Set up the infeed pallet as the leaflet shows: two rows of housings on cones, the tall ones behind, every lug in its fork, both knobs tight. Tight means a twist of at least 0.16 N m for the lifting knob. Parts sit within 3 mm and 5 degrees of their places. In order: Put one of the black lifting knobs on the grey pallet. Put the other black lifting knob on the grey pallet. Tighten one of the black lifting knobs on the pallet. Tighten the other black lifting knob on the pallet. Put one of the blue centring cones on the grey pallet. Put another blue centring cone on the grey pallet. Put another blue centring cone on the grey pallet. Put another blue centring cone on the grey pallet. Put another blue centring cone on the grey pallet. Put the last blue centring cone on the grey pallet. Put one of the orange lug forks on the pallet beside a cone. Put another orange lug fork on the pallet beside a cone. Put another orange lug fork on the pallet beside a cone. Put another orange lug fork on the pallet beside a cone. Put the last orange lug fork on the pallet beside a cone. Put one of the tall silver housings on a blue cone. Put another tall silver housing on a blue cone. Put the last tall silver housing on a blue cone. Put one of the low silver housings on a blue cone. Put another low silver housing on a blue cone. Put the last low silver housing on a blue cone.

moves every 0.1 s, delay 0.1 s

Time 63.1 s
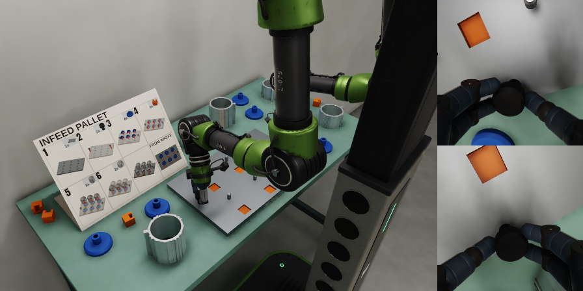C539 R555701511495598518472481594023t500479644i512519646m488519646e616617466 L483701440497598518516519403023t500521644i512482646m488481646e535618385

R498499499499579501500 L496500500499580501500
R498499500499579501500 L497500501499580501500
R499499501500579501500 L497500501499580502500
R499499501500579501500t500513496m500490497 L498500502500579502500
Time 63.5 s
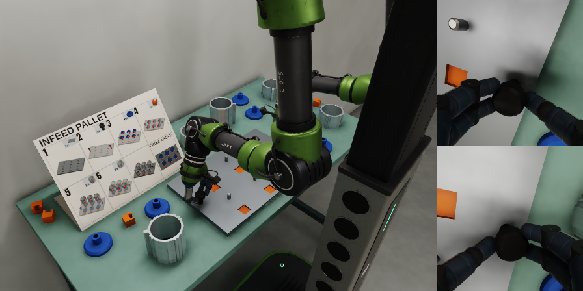C539 R555701511510598515553482583023t500479644i512519646m488519646e617616462 L482701440512598514436519425023t500521644i512482646m488481646e536617381

R500499501500579501500 L499500502500579502500
R500500501500577501500 L499500502500576501500
R501500501501573501500 L500500502500572501500
R501500501501563502500 L500500502500563502500
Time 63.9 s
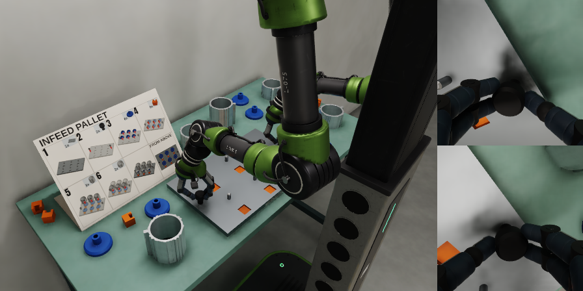C539 R554701512519598502597481514023t500479645i512519646m488519646e621614459 L482701440519598500402519499023t500521644i512482646m488481646e540616377

R500499500501542502500 L500499501501543502500
hold
R500499499501509500500
hold
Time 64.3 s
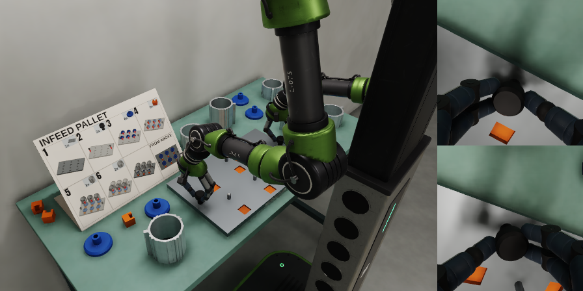C539 R554701512516599494594483469023t500479645i512519646m488519646e624613459 L482701440515599492411517543023t500521644i512481646m488481646e543615376

hold
hold
hold
R502499498t500508497i500493498m500493498 L500499500500502500500t500491497i500507498m500506498
R502499498500499499500t500502500i500498500m500498500 L500499500500503499500t500498500i500502500m500502500
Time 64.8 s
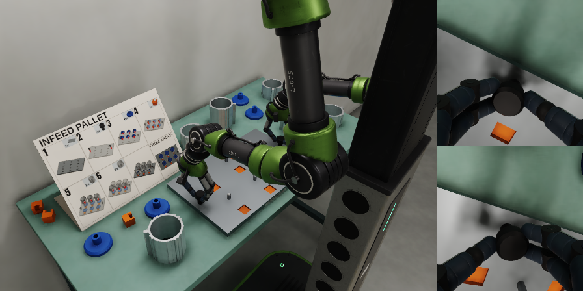C539 R554701512516599495593483467023t500479645i512519646m488520646e625613459 L482701440515599492412517544023t500521644i512481646m488480646e543615376

Rt500499500i500501500m500501500 Lt500501500i500499500m500499500
R502499498500496499500t500498500i500502500m500502500 L501500499500497500500t500502500i500498500m500498500
R502500497500479499500t500497500i500504500m500504500 L501500499500479500500t500503500i500497500m500497500
R502500497500460498500t500495500i500506500m500506500 L501500498500459500500t500505500i500493500m500494500
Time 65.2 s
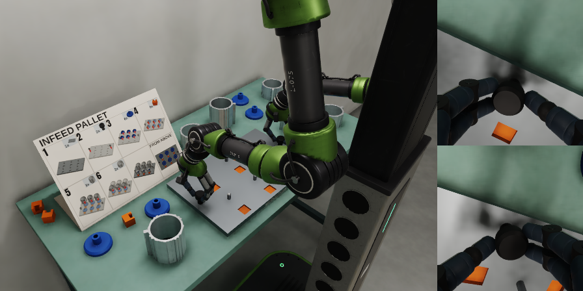C539 R554701512516599495593483468027t500477645i512521646m488521646e625613459 L482701440516598492412517545026t500523645i512479647m488479646e543615376

R502500497500443499500t500493500i500507500m500507500 L500500498500442500500t500508500i500492500m500493500
R501500498499431500500t500493500 L499500498500432500500t500509500m500494500
R500500498499425500500t500496500 L499499498500426501500t500504500
R498500499498422501500t500499500m500502500 L499499498499422501500t500500501
